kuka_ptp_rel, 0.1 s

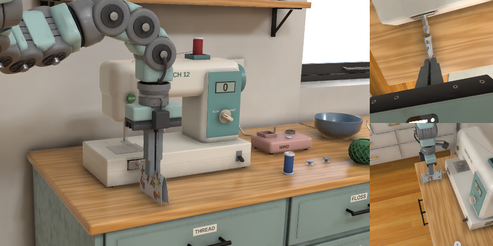R joints -9 4 -29 26 -62 -36 -94, 499 197 67, 0 0 -100, 100 0 0, 2. Torso joints 419. Camera 49 -743 407, 48 85 -22, 88 -48 3

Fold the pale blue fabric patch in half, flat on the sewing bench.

PTP_REL {A1 -1.15, A2 -0.44, A3 -0.12, A4 0.41, A5 -0.34, A6 0.37, A7 -0.27}
GRIP(5.7)
